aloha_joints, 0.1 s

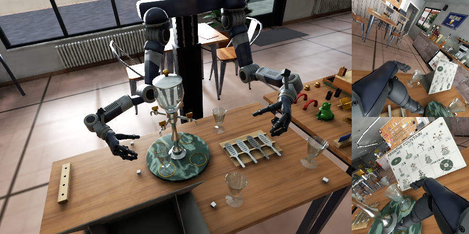R joints 49 39 26 46 55 -100 -25, 473 -455 132, 24 90 -37, 97 -26 0, 96, tips 15 -10 124, 24 105 125, 6 104 126, -10 40 66, -21 39 59. L joints 7 38 -6 64 67 -61 10, 646 38 224, -3 -93 -37, -100 3 0, 96, tips 15 12 123, 24 -105 125, 6 -107 125, -10 -40 66, -21 -39 60. Torso joints 561. Base. Camera 1161 -420 765, -78 18 -61, 30 95 -10
[0.125, 0.660, -0.106, 1.108, 1.162, -1.063, 0.180, 1.00, 0.015, 0.012, 0.123, 0.024, -0.105, 0.125, 0.006, -0.107, 0.125, -0.010, -0.040, 0.066, -0.021, -0.039, 0.060, 0.857, 0.679, 0.448, 0.807, 0.960, -1.754, -0.434, 1.00, 0.015, -0.010, 0.124, 0.024, 0.105, 0.125, 0.006, 0.104, 0.126, -0.010, 0.040, 0.066, -0.021, 0.039, 0.059, 0.561, 0.000, 0.000, 0.000]

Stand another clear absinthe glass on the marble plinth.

[0.113, 0.716, -0.099, 1.018, 1.177, -1.045, 0.146, 1.00, 0.015, 0.012, 0.123, 0.023, -0.106, 0.125, 0.007, -0.107, 0.125, -0.010, -0.040, 0.066, -0.021, -0.039, 0.060, 0.857, 0.679, 0.448, 0.806, 0.959, -1.753, -0.434, 1.00, 0.015, -0.010, 0.123, 0.024, 0.105, 0.125, 0.006, 0.105, 0.126, -0.010, 0.040, 0.066, -0.021, 0.039, 0.060, 0.561, -0.014, 0.000, 0.000]
